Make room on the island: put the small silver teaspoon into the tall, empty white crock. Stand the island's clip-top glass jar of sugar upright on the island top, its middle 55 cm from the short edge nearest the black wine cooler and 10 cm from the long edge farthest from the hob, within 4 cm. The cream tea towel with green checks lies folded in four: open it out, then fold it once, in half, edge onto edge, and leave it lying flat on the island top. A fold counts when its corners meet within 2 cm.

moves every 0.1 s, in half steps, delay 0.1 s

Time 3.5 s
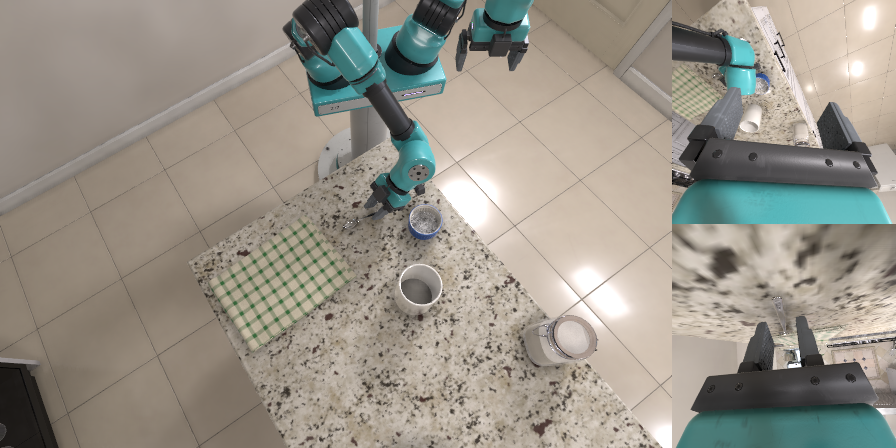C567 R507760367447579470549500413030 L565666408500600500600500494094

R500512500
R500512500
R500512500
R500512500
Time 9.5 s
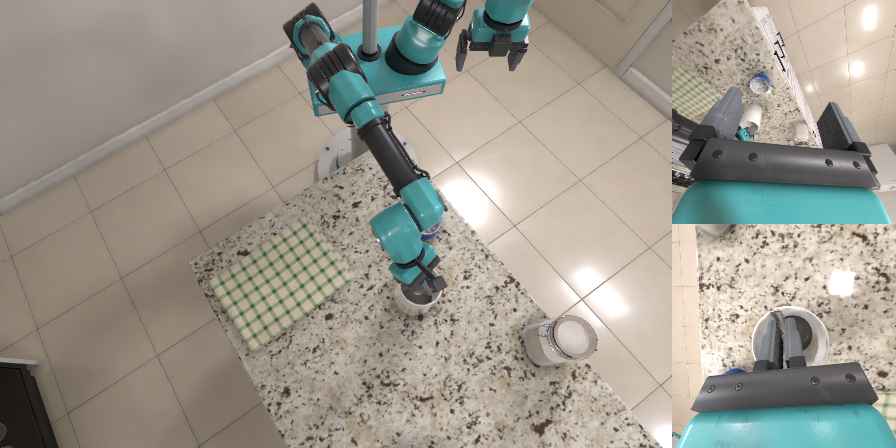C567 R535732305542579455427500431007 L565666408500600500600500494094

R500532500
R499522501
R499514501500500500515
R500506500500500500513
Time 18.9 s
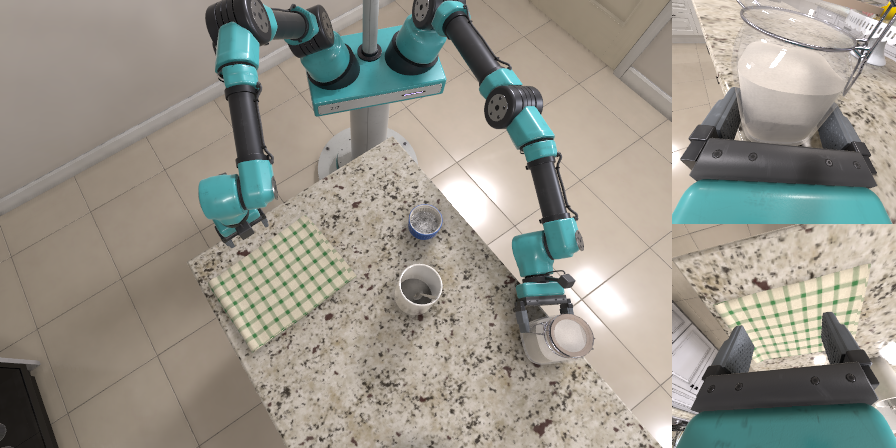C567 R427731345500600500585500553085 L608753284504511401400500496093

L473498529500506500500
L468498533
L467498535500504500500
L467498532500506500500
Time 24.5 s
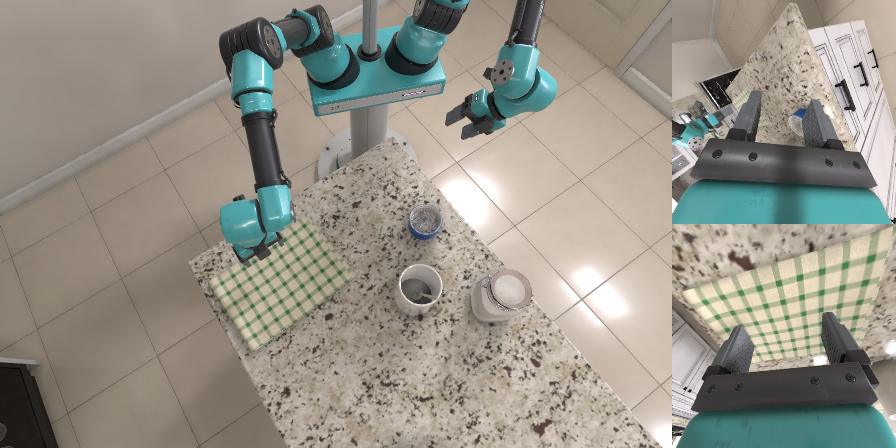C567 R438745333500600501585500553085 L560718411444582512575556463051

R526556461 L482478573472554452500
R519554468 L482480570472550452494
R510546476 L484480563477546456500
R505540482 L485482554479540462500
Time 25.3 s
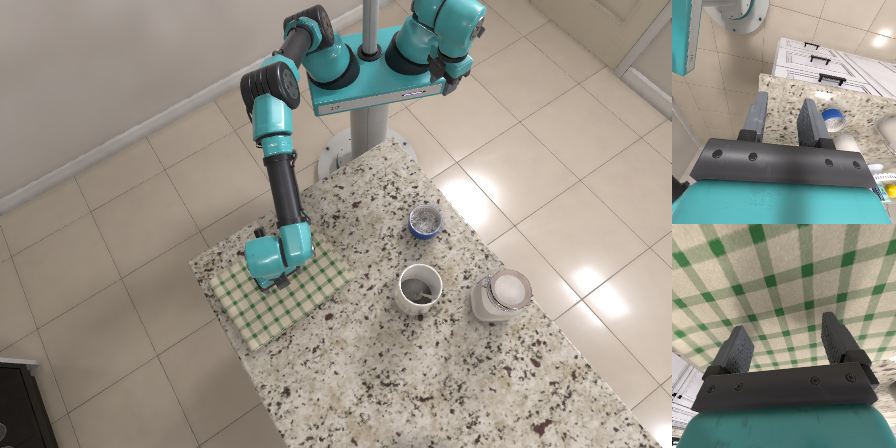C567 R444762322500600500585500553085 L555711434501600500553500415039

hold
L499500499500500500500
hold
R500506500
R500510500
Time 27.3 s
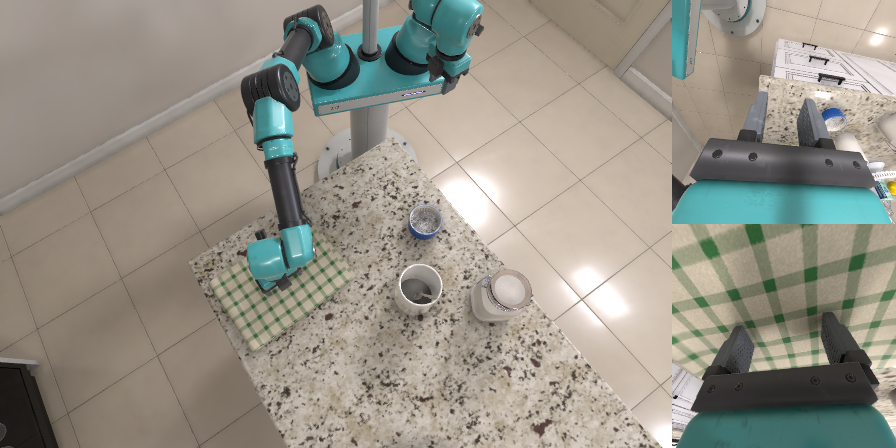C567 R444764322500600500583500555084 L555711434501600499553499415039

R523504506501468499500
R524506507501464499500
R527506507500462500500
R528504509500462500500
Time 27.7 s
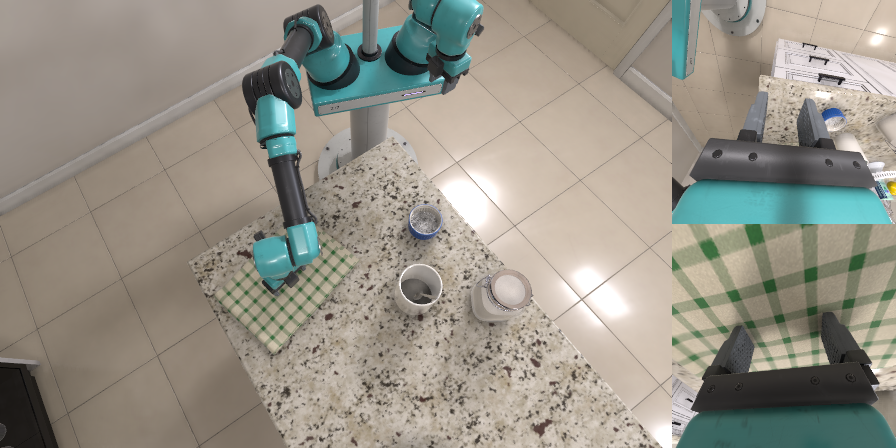C567 R449765324500600500567500574084 L554711434501600499553499415039

R525504509501464499500
R524506510501462499500
R521504510501462499500
R522504512501462499500
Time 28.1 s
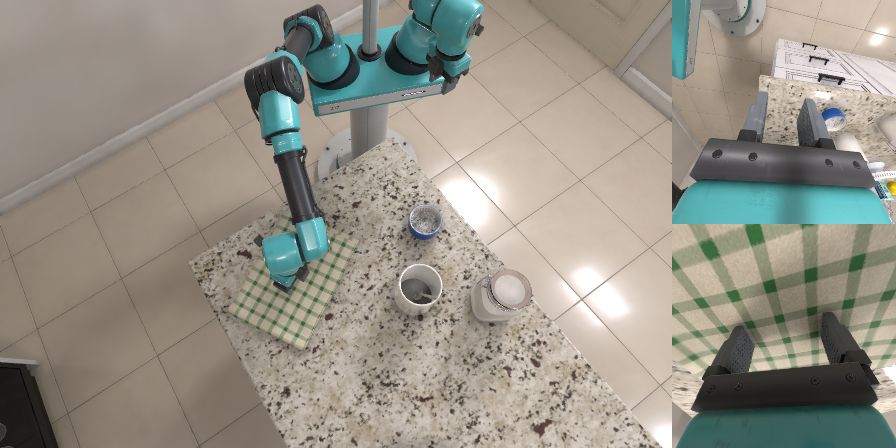C567 R454764326500600500544500590084 L555711434501600499553499415039

R521506513500462500500
R521506513500462500500
R520504512501464499500
R518506513501464499500
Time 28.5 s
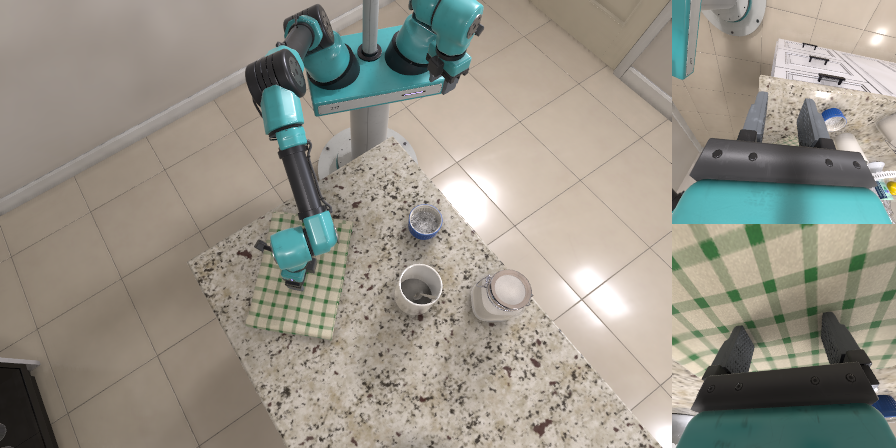C567 R458765328500600500521501598084 L555711434501600499553499415039

R520506514501462499500
R520504514501462499500
R520504514500462500500
R518506516501462501500
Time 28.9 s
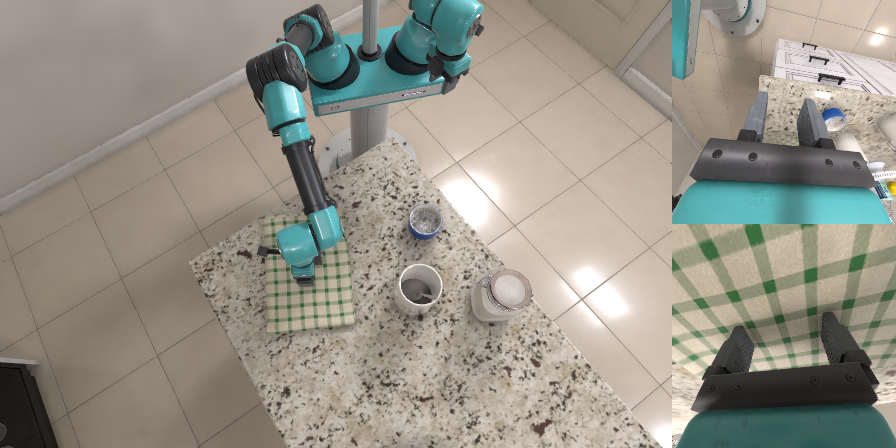C567 R461764330500600500494500600084 L555711434501600499553499415039

R517506514503462500500
R517504514501464499500
R517506514501466499500
R515506513500470500500
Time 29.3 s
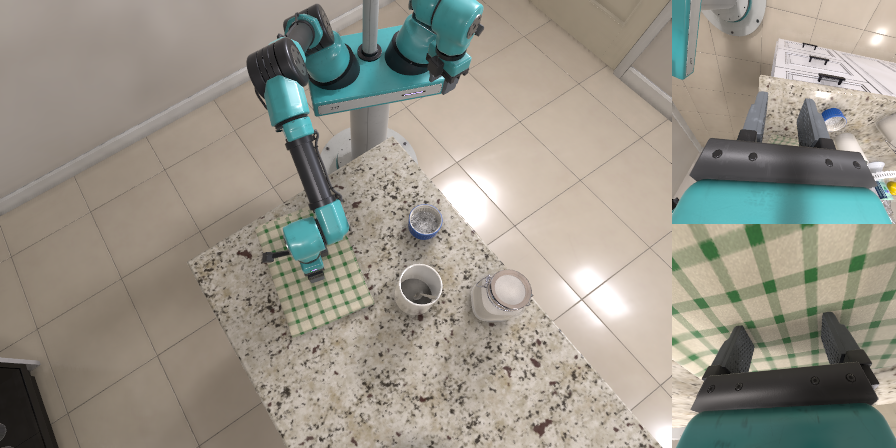C567 R465764334500600500465500594084 L554711434501600499553499415039

R511504509501480501500
R507504507503488500500
hold
R501506501500496500500
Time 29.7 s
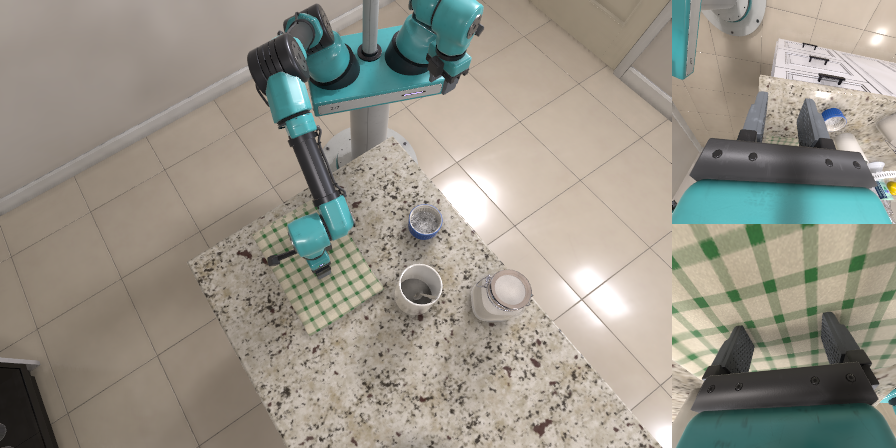C567 R467764335500600500453500588084 L555711434501600499553499415039

hold
hold
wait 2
R500496500
R500490503501500499497
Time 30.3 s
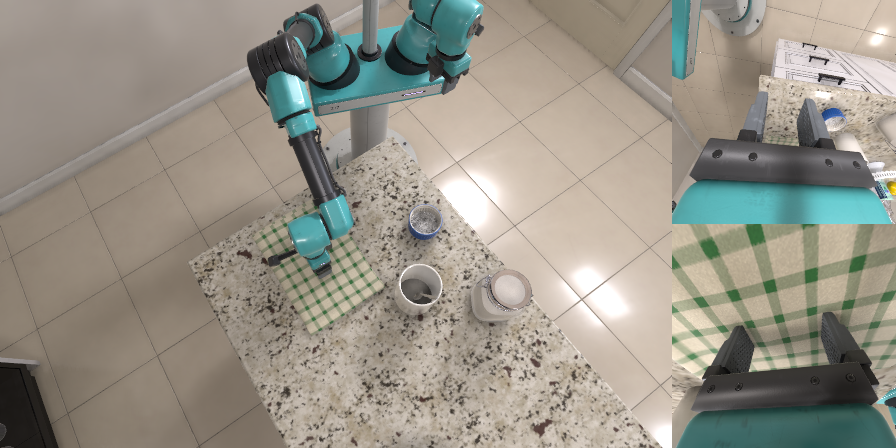C567 R467765335500600500452500588084 L555711434501600499553499415039

R501482513
R502476525501498501486
R505474545
R506482567500498500486
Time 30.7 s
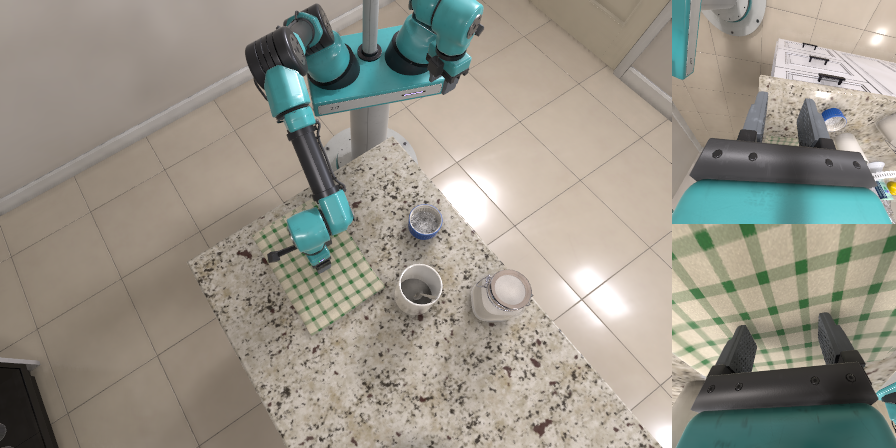C567 R468760339500600500451499587071 L555711434501600500553499415039

R506486581500496500500
R507492591500494500484
R507496591
R507500588503496500489
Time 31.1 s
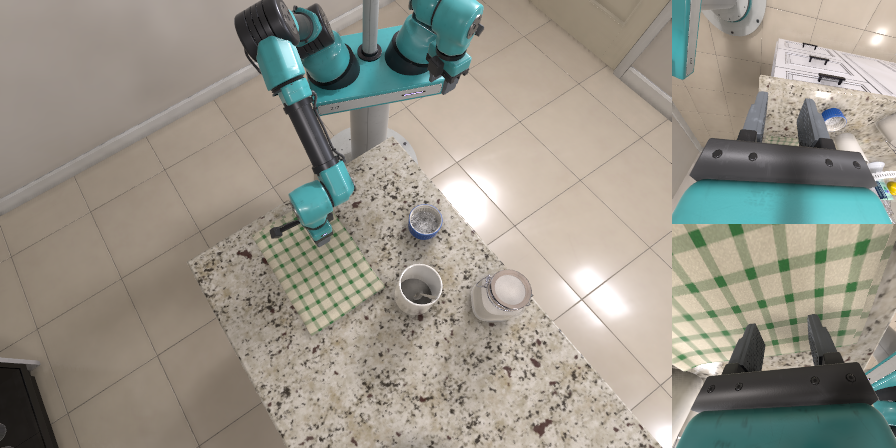C567 R469758357500600500449500586046 L555711434501600500553499415039

R506506572
R503514555500498500500
R502522534
R503522514
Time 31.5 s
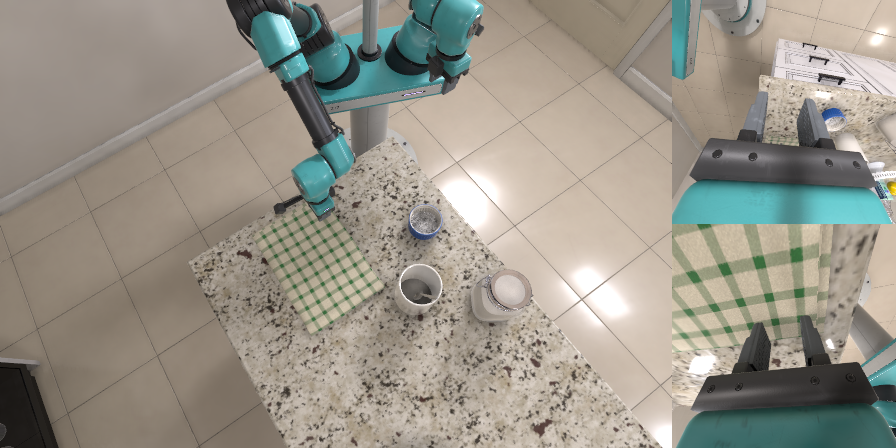C567 R470760371500600500447500585039 L554711434501600500553499415039

R501520504
R500512500
R499506499
hold
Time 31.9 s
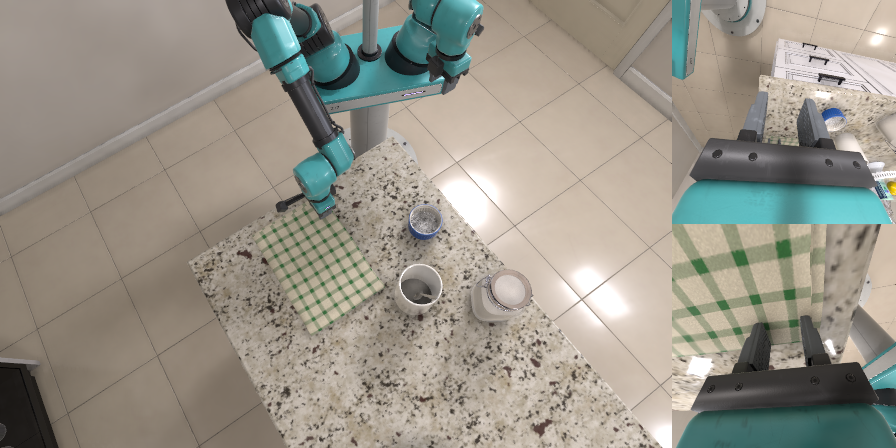C567 R471764372500600500447499585039 L555711434501600499553499415039

R500500500
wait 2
R499502499
R499504499
R499506499
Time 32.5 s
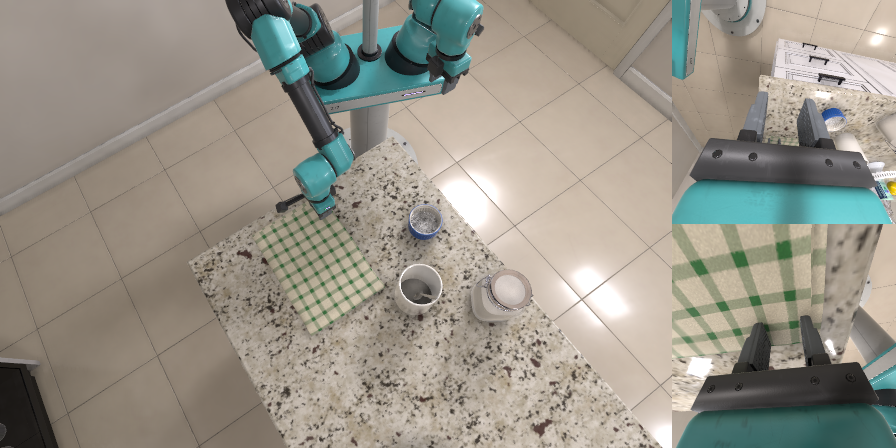C567 R471764372500600500447500585039 L555711434501600499553499415039

R499506499
hold
hold
hold
R500504500500500500490
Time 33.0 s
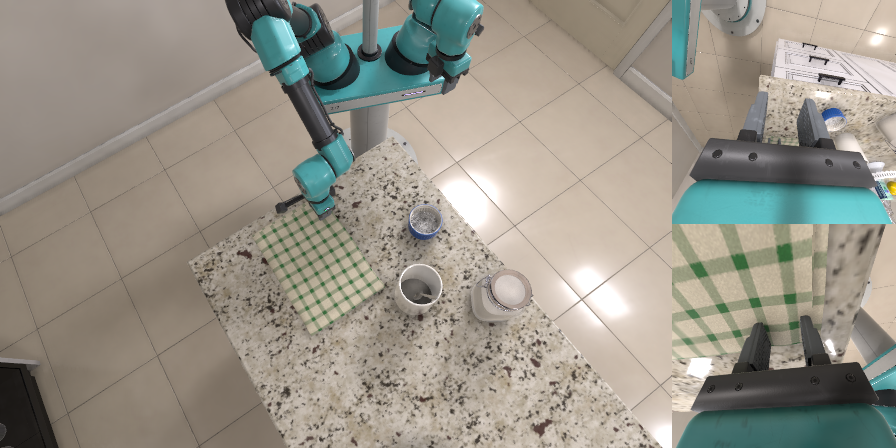C567 R470764372500600500447500585039 L555711434501600499553499415039

R500506500500500500490
hold
R500504500
R500504500501500501490
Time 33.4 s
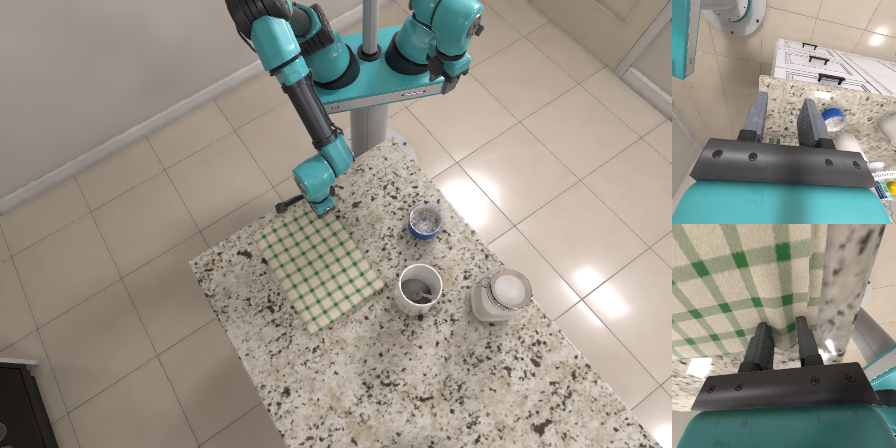C567 R470764372500600500447500585029 L555711434501600499553499415039

R500504500501500501490
hold
R499506501500500500503
R499506501500500500491
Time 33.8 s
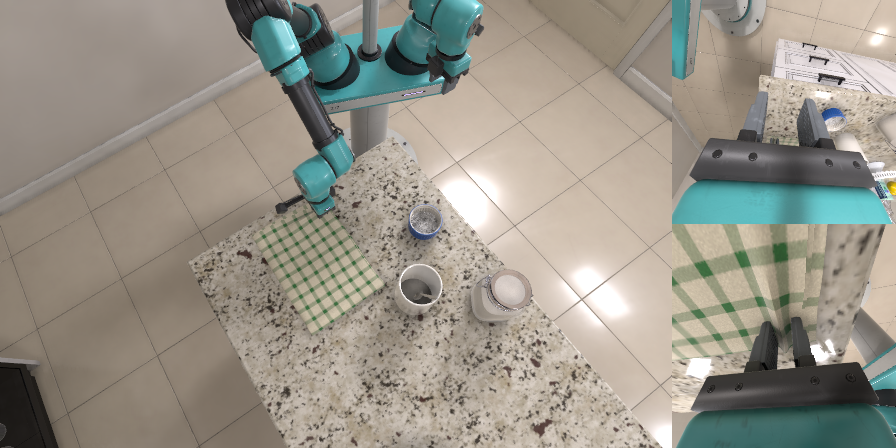C567 R470764372500600501447499585020 L555711434501600499553499415039

R501504501500500500490
R501504501500500500490
hold
R500506500500500500494
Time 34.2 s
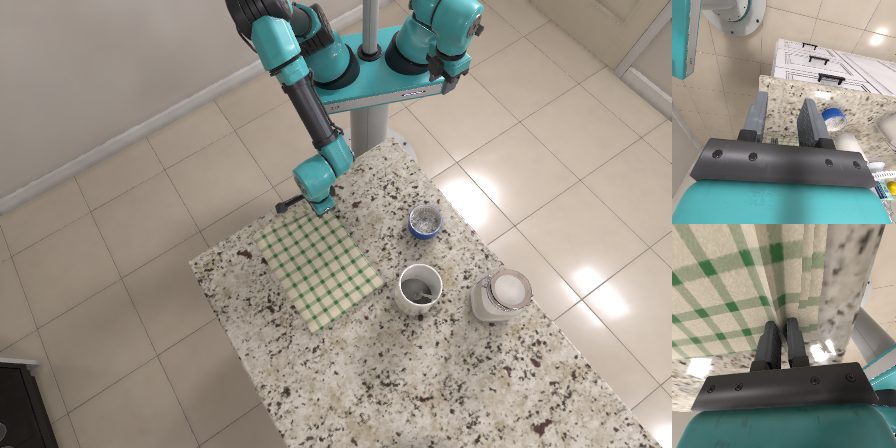C567 R470764372500600500447500585012 L554711434501600499553499415039

R500506500500500500494
R500504500500500500495
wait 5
R499506501
hold
hold
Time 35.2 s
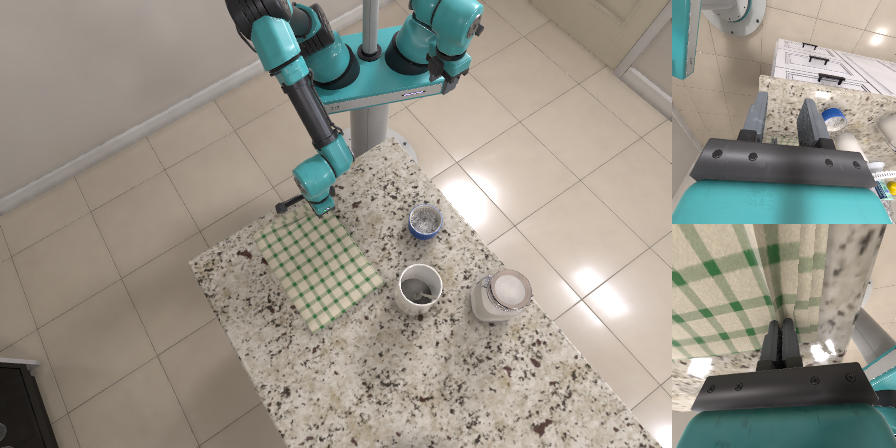C567 R470764372500600500447500585003 L555711434501600499553499415039

R500504500
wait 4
R500506503
hold
R500504500
hold
hold
hold
R500506500
hold
hold
hold
R499504501
hold
hold
hold
R500506500
hold
R500504500
hold
hold
hold
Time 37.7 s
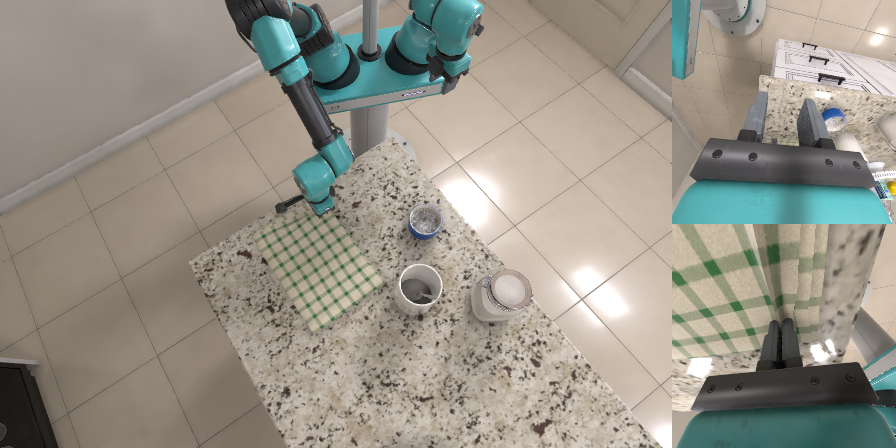C567 R470764372500600500447500585003 L555711434501600499553499415039

hold
hold
hold
hold
hold
hold
R500506500
hold
hold
R500504500
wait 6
R500496500
R500486500
R500468500
R497454497500502500500
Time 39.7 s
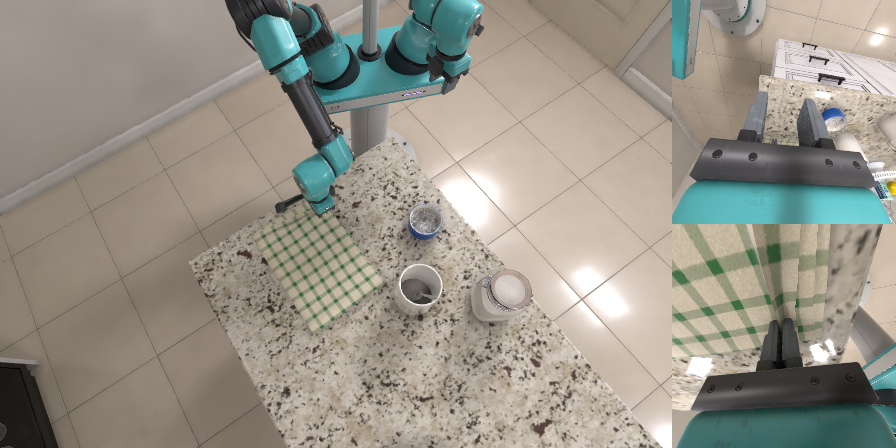C567 R470763372500600500447500585003 L555711434501600499553499415039

R495446489500510500500
R488448479500516500500
R482456470497524500500
R478466460494532500500
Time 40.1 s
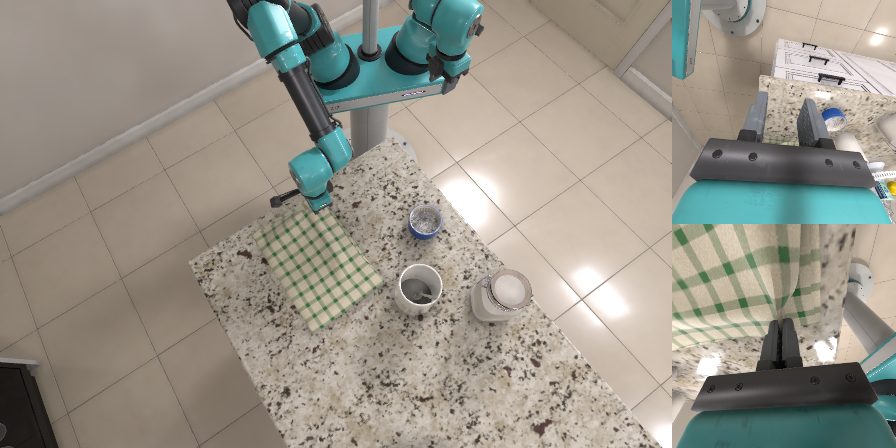C567 R468751369500600500455500589003 L554711434501600499553499415039

R475472454494534500500
R472472454494536500500
R475472454493536498500
R475472454493536498500 L499500499
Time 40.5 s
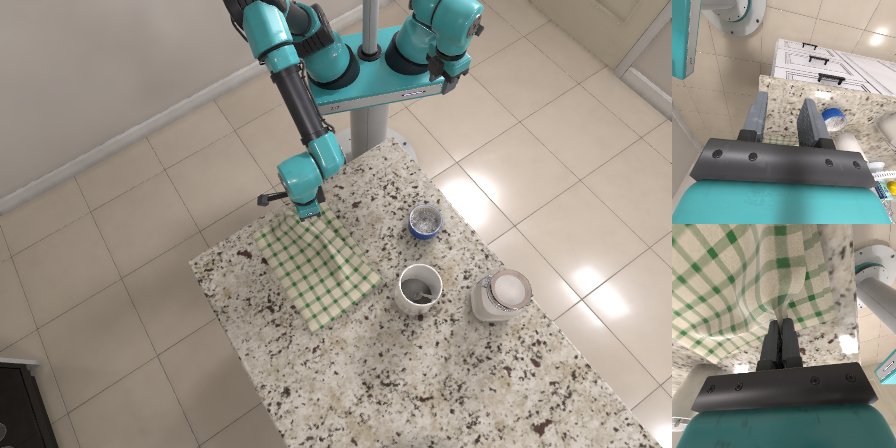C567 R464745360500600496476504597003 L555711434501600499553499415039

R474472453494536500500 L490502496
R472474454494536500500 L477506491
R472482457496534499500 L456512481
R472488457494536497500 L438518474
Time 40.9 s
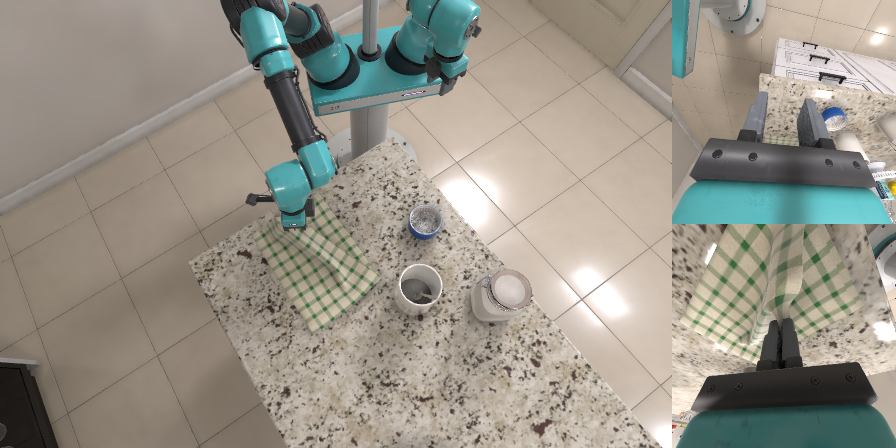C567 R457739349499600491506509599003 L551712432501600499553499415039

R471496459494536497500 L423522466
R469504460494536497500 L413524462
R468510461496536496500 L407526459
R468510461494536494500 L406526460
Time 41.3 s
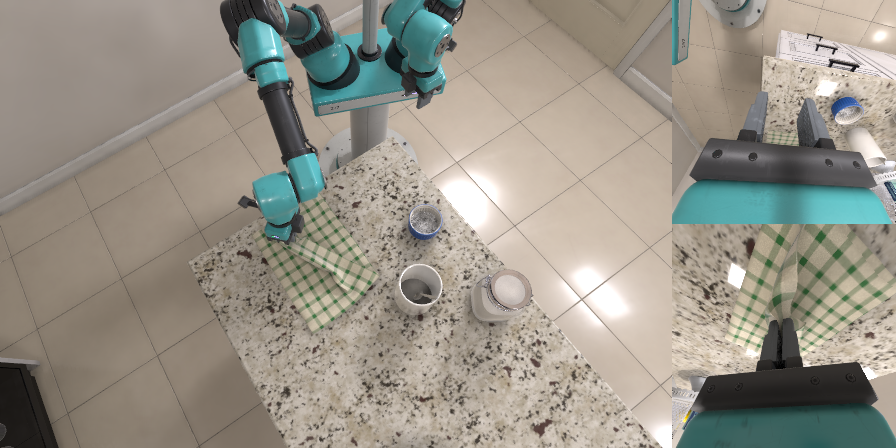C567 R451738341499599488533512594003 L534716425501600500553499415039

R468512461494534494500 L407526459
R469510463494534497500 L409528458
R469512463494536497500 L413532453
R468510461494536494500 L417534449
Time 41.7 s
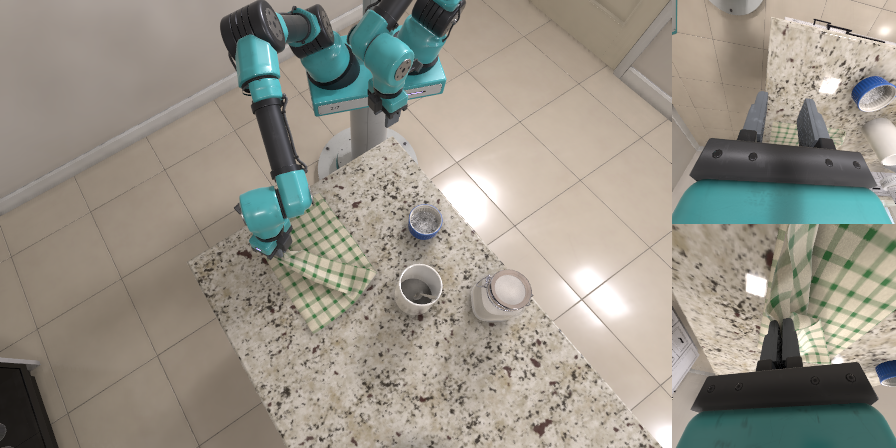C567 R444740332499599485557513581003 L514722415501600500553499415039

R469512463494534494500 L426538444
R467510463496536496500 L429542441
R472510466496532496500 L432546438
R478508471494526497500 L434546435
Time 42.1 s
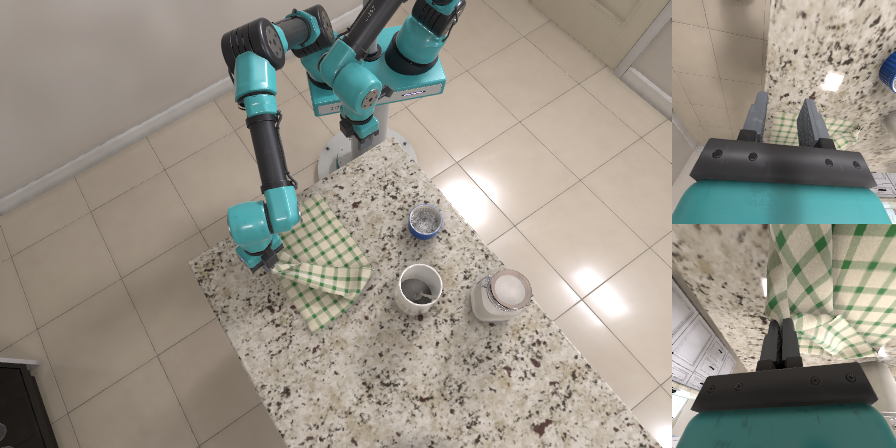C567 R437743325499598482575513565003 L499729405501600500553499415039

R482506479496520499500 L434548433
R489504489499512499500 L436546437
R494502494 L441546440
L447546443
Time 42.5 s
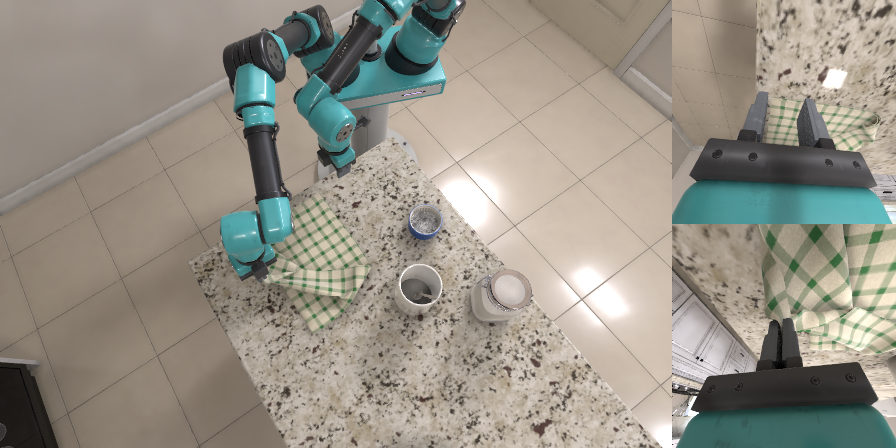C567 R433744320498598480584513552003 L483741389501600500553500415039

L458544448
L464542454
L472538460
L475534466
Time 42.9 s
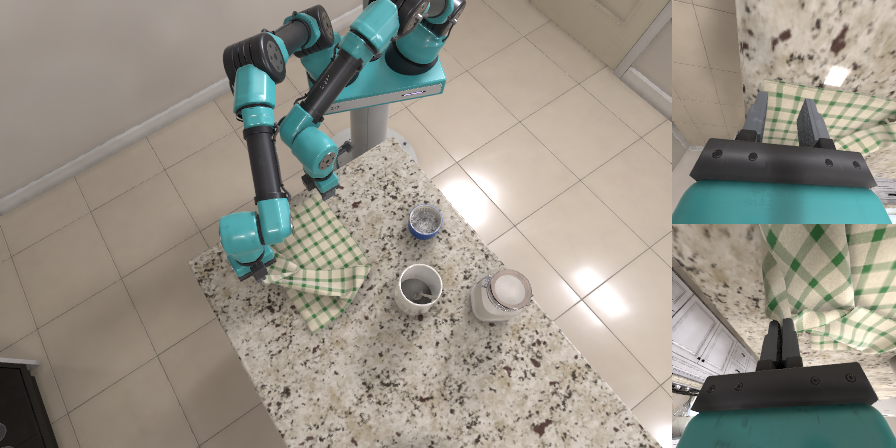C567 R433744320498598480584513552003 L474750378501600500553500415039

L483522477
L490514484
L496506493
hold
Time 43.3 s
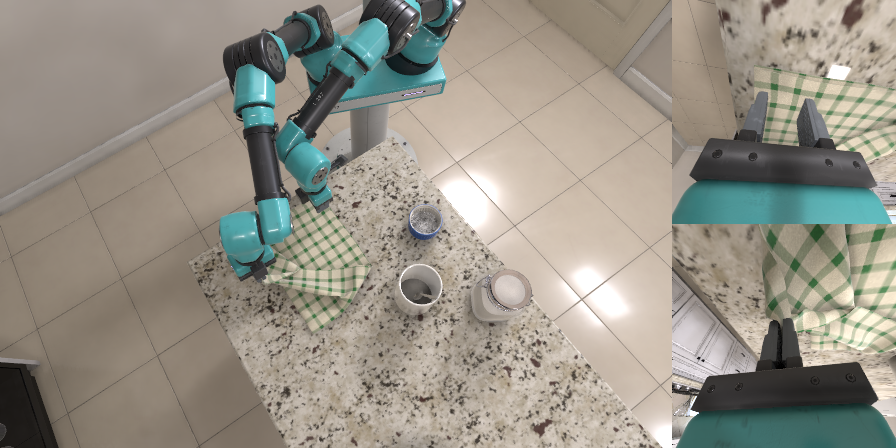C567 R433744320498598480584513552003 L471755373501600500553499415039

hold
L501500499
hold
L500500500501500501500
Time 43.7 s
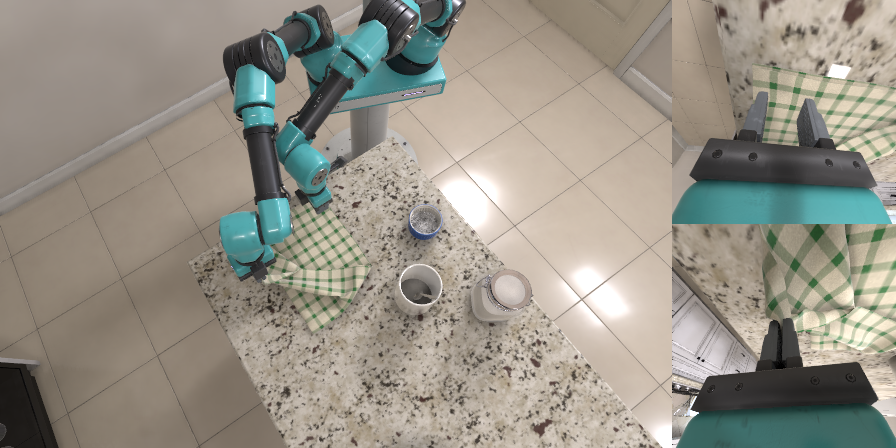C567 R433744320498598480584513552003 L471755373501600500553499415039

L500502500
L500506500
L499512499
L499520499
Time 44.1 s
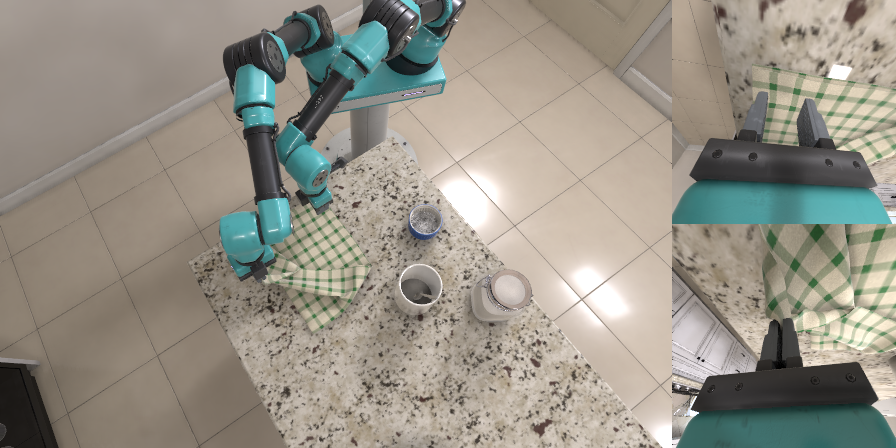C567 R433744320498598480584513552003 L471755373500600500553500415039

L499526499
L499526499
L499522499
L500516500
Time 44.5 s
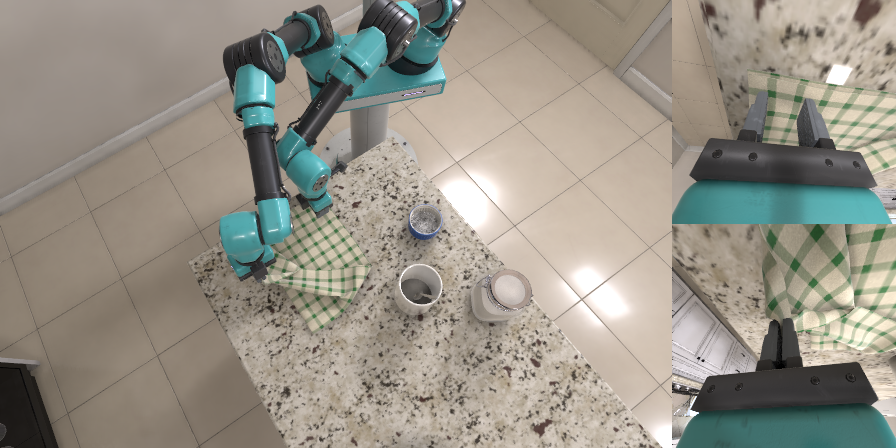C567 R433744320498598480584513552003 L470761373500600500553500415039

L500508500
L500502500
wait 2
L500500500
L500502500
L500504500
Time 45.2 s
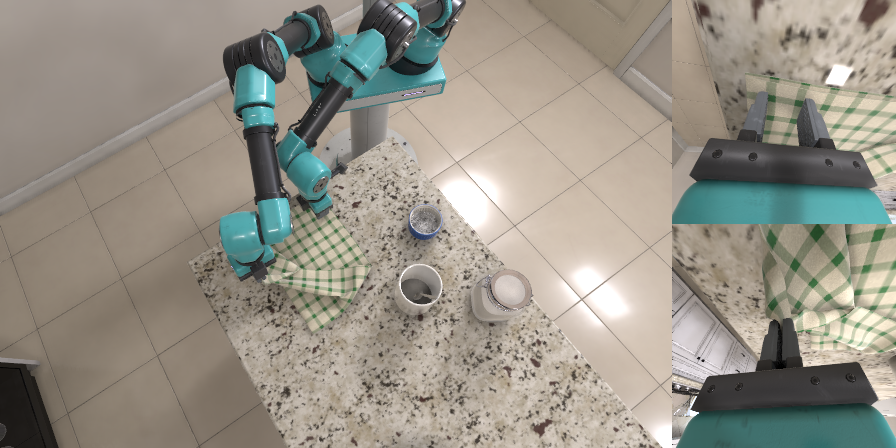C567 R433744320498598480584513552003 L470762373500600500553500415039

L500506500
L500506500
L500506500
L500504500
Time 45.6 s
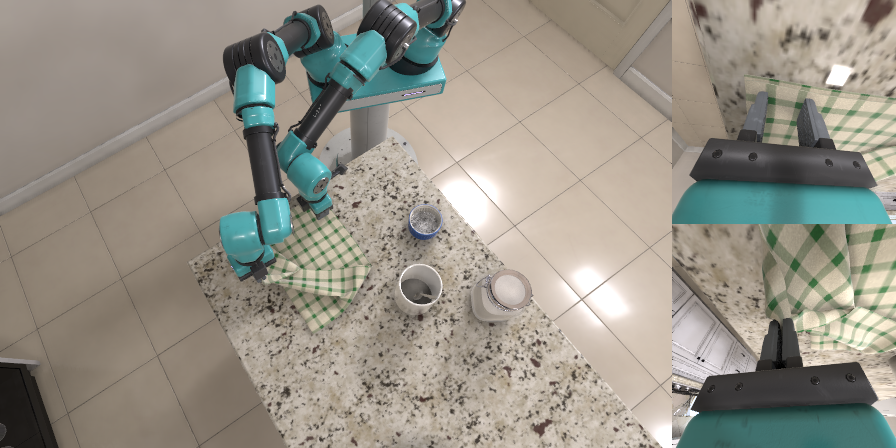C567 R433744320498598480584513552003 L470763373500600500553500415039

L500504500
L500506500
L500500500
hold
hold
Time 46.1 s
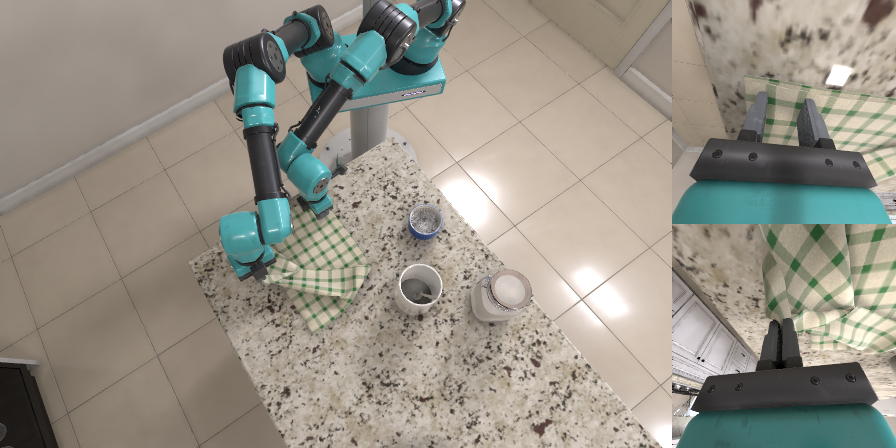C567 R433744320498598480584513552003 L470764373500600500553500415039

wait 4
L500502500
L500504500
hold
hold
hold
L500504500
L500506500
L500506500500500500490
L500506500500500500490
hold
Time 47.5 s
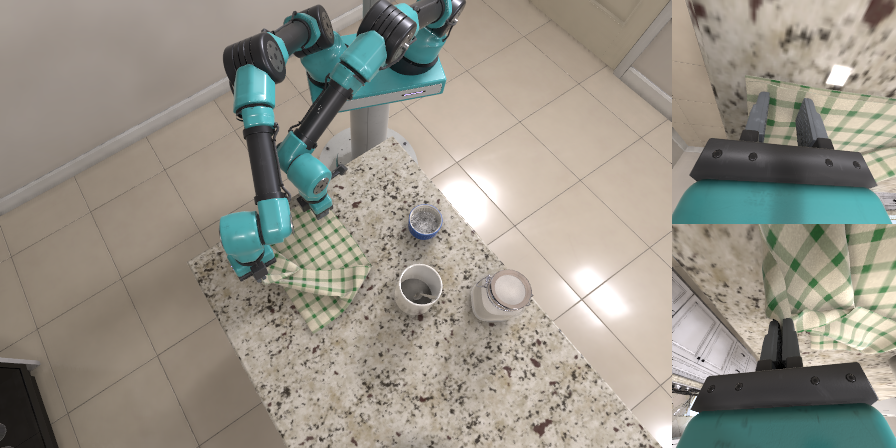C567 R433744320498598480584513552003 L470764373500600500553500415031

hold
L500506500500500500490
L500504500500500500490
hold
L500506500500500500503
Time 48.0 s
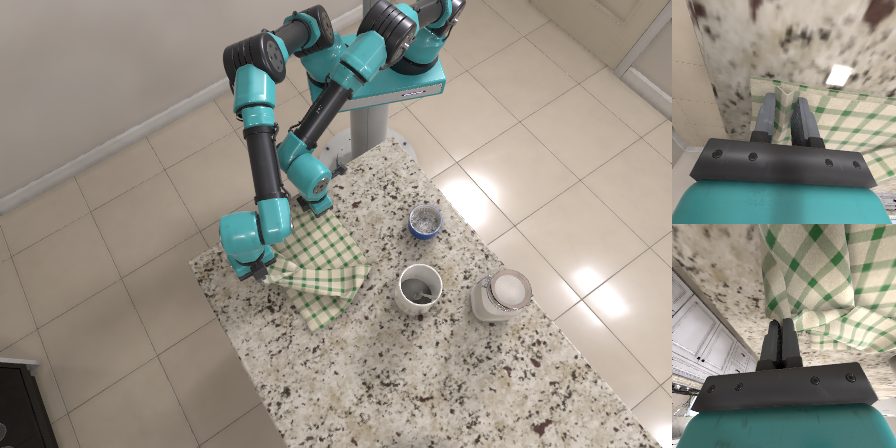C567 R433744320498598480584513552003 L470764373500600500553500415020

L500506500500500500492
L500506500500500500490
hold
L500504500
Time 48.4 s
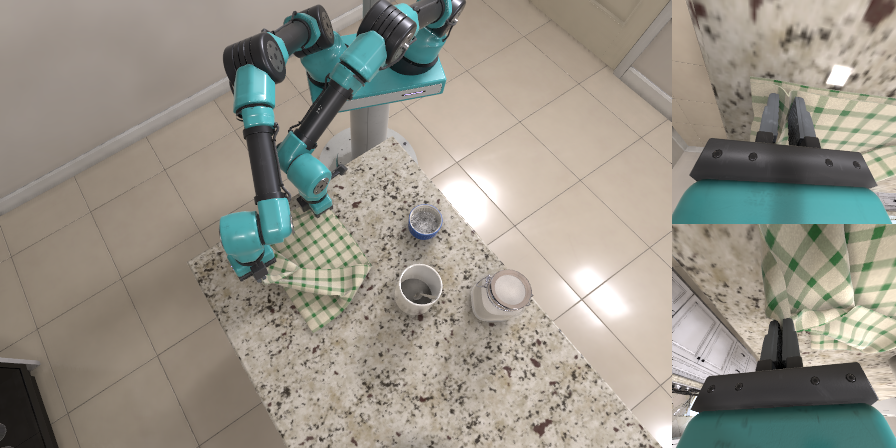C567 R433744320498598480584513552003 L470764373500600500553500415014

L500504500500500500493
L500506500500500500493
hold
L500504500500500500495
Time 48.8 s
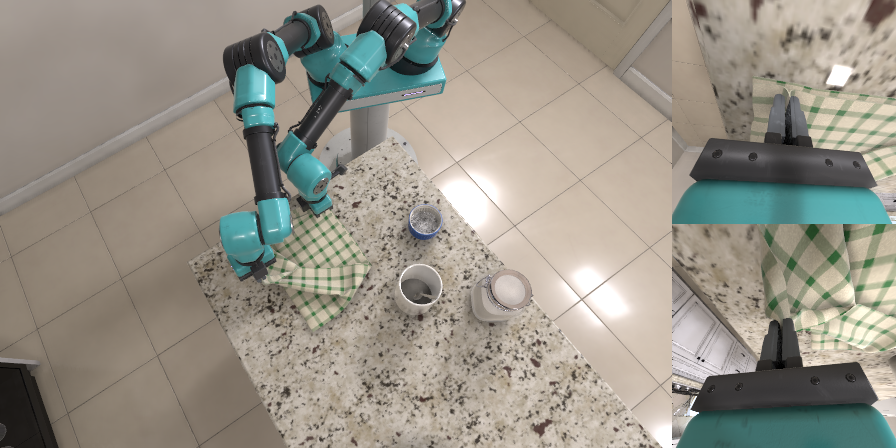C567 R433744320498598480584513552003 L470764373500600500553501415004

hold
L500506500
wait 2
R500496500500502500500 L503500500
R499492501500506500500 L503494500
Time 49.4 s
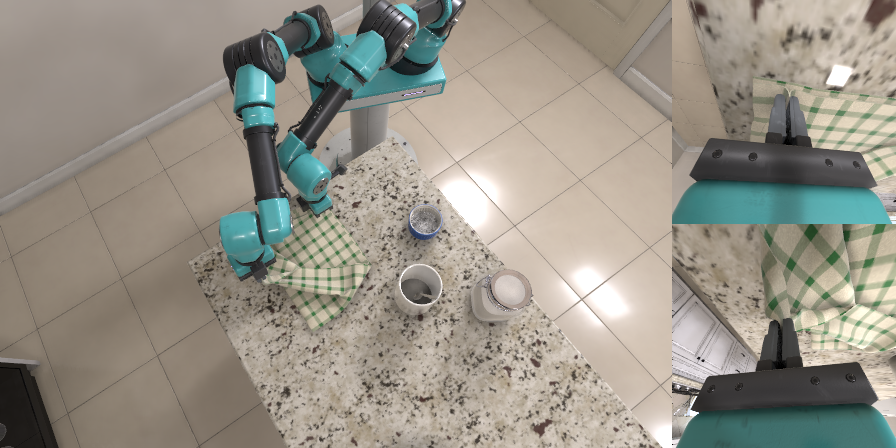C567 R433744320498598480585513552003 L470764373500600501553501415003

R497484503500512497500 L504484501
R493480504499518496500 L506470503
R491470506499524496500 L508456503
R491464508500530494500 L508448503
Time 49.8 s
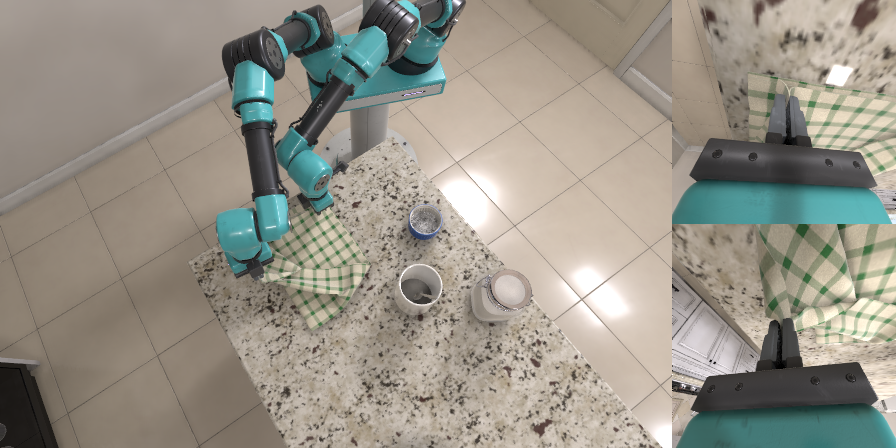C567 R432739321498598479591511540003 L472758373500600500553500415003

R491456508499534493500 L510440504
R489452508499536493500 L513434504
R490450507499536493500 L515432504499500499500
R490450507497536491500 L518428505496500499500
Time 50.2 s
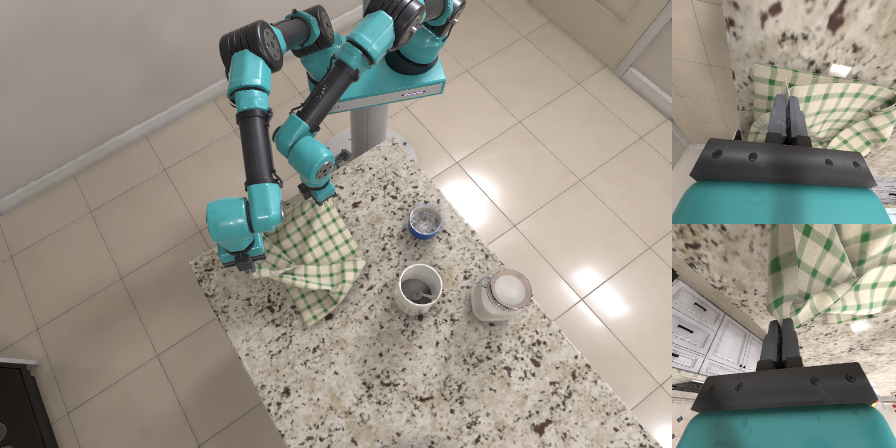C567 R430730323497598479598507519003 L474746374500600500553500415003

R489444505495536489500 L520424506494500497500
R490440504493536487500 L524422505493500496500
R491438503492536489500 L527420505490500496500
R491434503490534487500 L530418505490500496500
